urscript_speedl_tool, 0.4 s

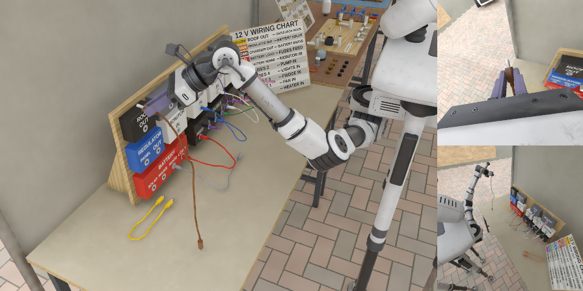R -189 508 818, -84 53 -6, -7 0 100, 16. Base. Camera 1051, -3 61 79, 100 4 0

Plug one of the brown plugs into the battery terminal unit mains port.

speedl(in_tool([0.000, 0.000, 0.000, 0.00, 0.00, 0.00]), a=5)
rq_move(255)
set_base([0.000, 0.000, 0.000])
